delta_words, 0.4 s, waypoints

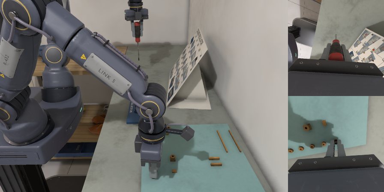R 9 469 433, 0 100 0, -14 0 -99, 8. L -43 248 1147, 1 100 0, 96 -1 26, 29. Base. Camera 1350, -2 47 88, 100 4 0

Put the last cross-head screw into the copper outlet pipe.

R up 21 away 1 close 8 L right 0 close 28
